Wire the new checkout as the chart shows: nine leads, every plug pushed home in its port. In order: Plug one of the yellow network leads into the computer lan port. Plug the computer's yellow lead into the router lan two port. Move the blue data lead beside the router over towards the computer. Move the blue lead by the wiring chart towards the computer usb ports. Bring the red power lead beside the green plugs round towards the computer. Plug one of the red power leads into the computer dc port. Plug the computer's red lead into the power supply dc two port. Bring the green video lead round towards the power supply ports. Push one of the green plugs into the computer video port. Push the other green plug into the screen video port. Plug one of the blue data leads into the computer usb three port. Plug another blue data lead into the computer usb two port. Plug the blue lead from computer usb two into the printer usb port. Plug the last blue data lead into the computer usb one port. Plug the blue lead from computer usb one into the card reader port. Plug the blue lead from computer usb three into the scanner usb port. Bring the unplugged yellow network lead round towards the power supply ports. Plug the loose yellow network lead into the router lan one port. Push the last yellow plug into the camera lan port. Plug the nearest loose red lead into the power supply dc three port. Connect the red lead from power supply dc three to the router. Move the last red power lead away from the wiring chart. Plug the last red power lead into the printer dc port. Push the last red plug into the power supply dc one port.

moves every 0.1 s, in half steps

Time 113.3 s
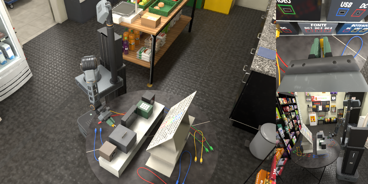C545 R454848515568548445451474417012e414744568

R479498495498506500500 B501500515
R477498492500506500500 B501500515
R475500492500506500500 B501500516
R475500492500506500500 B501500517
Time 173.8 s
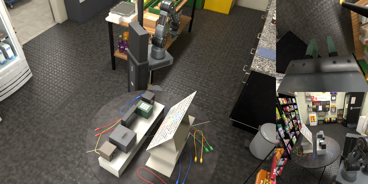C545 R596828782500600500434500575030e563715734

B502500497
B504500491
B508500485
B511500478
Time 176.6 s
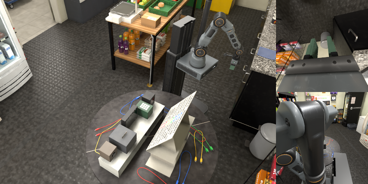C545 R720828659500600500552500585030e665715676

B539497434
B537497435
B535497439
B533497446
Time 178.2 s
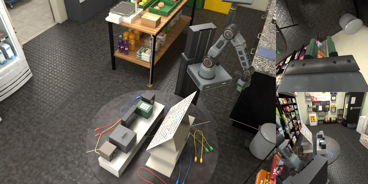C545 R717827592500600499584500554030e674715630

B533499504
B542500508
B550500510
B556501510
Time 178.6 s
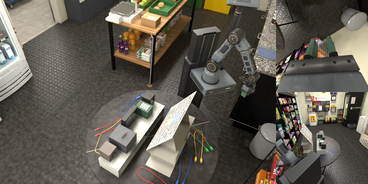C545 R721828574500600500584500554030e679715613

B561501509
B564501508
B564501506
B564502506
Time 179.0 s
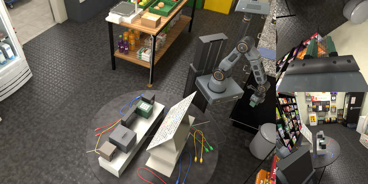C545 R730828548500600500584500554030e688715586

B561502505
B555502503
B549502501
B541502500
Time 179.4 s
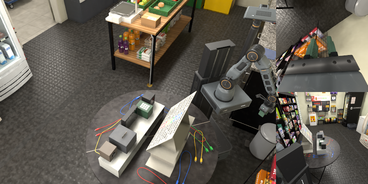C545 R739828524500600500583500555030e696715563

B530501498
B520501497
B509501498
hold
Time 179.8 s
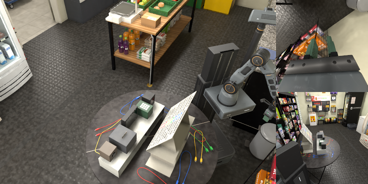C545 R742828515500600500583500555030e699715554

hold
hold
hold
hold
B500500500
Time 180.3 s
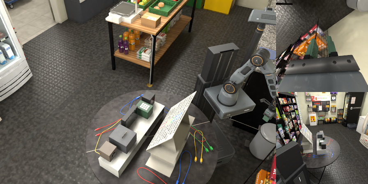C545 R742828515500600500583500555030e699715554

hold
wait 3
R484500489500504500500
R463498476500510500500
R447498465500514500500
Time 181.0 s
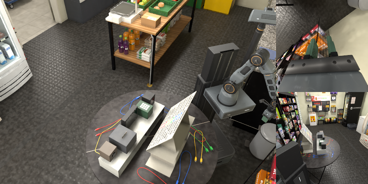C545 R738827513500600500585500552030e698715554

R438498460500518500500
R430498456500520500500
R425498451500520500500
R425500449500522502500
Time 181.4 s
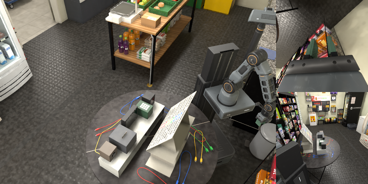C545 R723827503501600500592499539030e693715552

R425502449500522502500
R425502449500520502500
R423500449500520502500
R421500451500522502500
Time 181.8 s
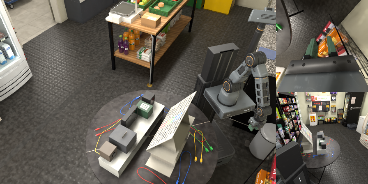C545 R706827492500600500597500524030e689715547

R420502455498522502500
R420502457498522502500
R420502459498524502504
R417504462498524502500
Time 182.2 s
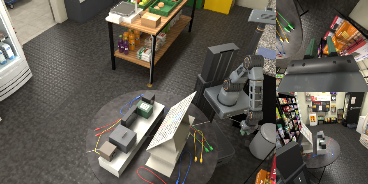C545 R688828483500600499600500506030e684717542

R414506468498524502500
R413510474498524502500
R413514476498524502500
R414514480498524502500
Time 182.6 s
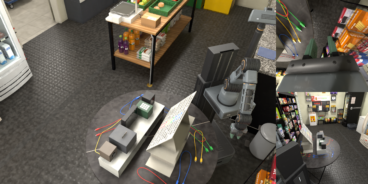C545 R669830477500600498599500488034e678719536

R415516484496526501500
R413516486495526503500
R411518488495526503500
R411518490496524501500
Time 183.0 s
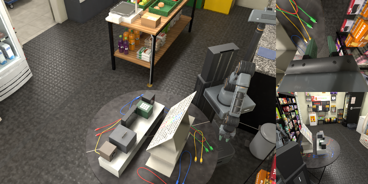C545 R649833474498600495595500469034e670722532

R412518490496524501504
R416516491495524503500
R420516491495522503500
R430514493498520502500
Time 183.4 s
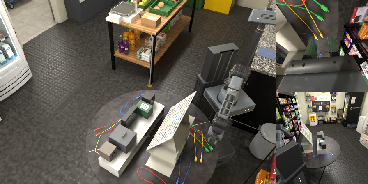C545 R631837472496600493588500452034e661727528

R444510495498516502505
R458508495498512502500
R470506497498510502497
R484504497
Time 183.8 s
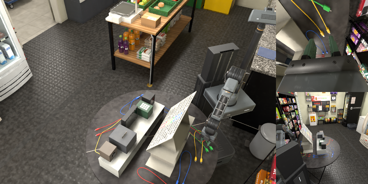C545 R621839471495600492583500444039e656730527

R496500499
R500500500500500500507
R500500500
hold
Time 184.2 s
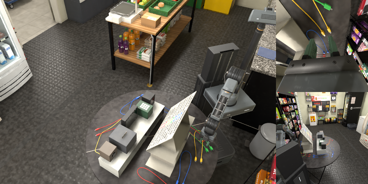C545 R620839471494599492582500443036e656730526

hold
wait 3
R498502500500508500500
R496506497500518500503
R492510499500526502500
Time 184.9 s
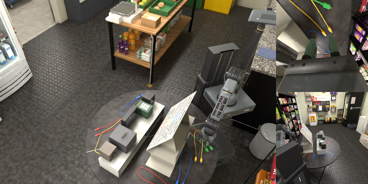C545 R619840471494599492577500436036e655731526

R490512498500530502500
R488512498500534500500
R488512498500536500503
R488514498500536502495
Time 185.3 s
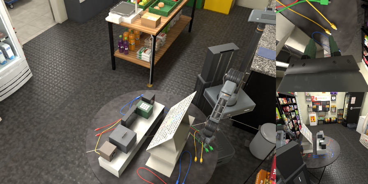C545 R617843471491599494557500418039e654733524

R488512496500536502494
R488514496500534502500
R488514498500534502504
R488512496500536500500
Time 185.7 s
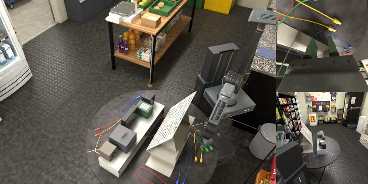C545 R614846470489599497533501405033e652735522

R490514496500536500500
R488516498500536502500
R488514498500536502500
R490514498500536502500
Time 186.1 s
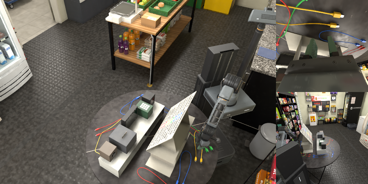C545 R611849469487599500504501400033e651739519

R490512496500536502503
R490512496500536500500
R490512498500534500494
R490516498500534502500
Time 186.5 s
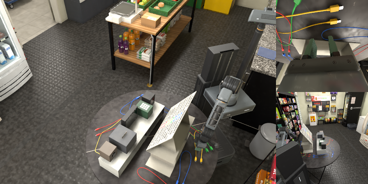C545 R609852469487599504477501403036e649742517

R490514496500536502500
R490514496500536500504
R488514498500536502500
R488516500500536502500
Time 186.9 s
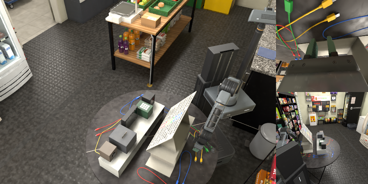C545 R607855468488599507451500413030e647746515

R488516502500536502500
R485518506502534502500
R485520506502536502497
R487520506502536502500
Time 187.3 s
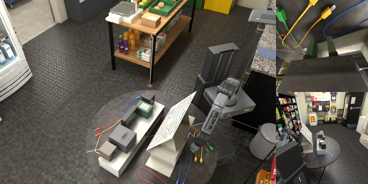C545 R604860469489599512428500430030e644750513

R487518508504536503506
R487518508504534503500
R487522506502532502504
R489532506502528502500
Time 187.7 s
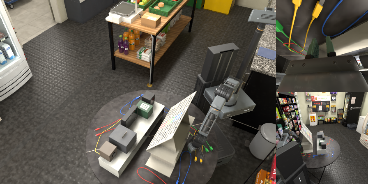C545 R601864471491598516413500451024e641755512

R491542507502520500500
R495546503500510500500
R498542502
R498532502
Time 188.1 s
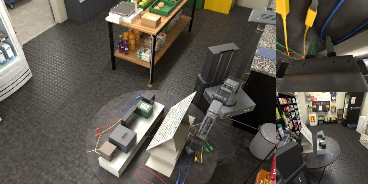C545 R600874472492598517410500457024e639763510

R498522502500500500503
R500510502
hold
hold
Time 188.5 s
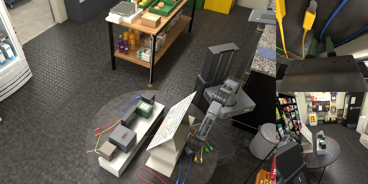C545 R600876472492598517410500457027e638765509

R500500500500500500503
R500500500500500500495
hold
hold
R500500500500500500473
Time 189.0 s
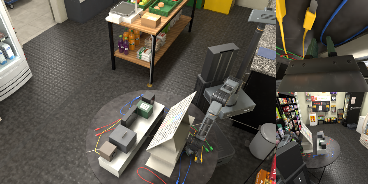C545 R599876472492598517410500457023e638765509

hold
hold
hold
hold
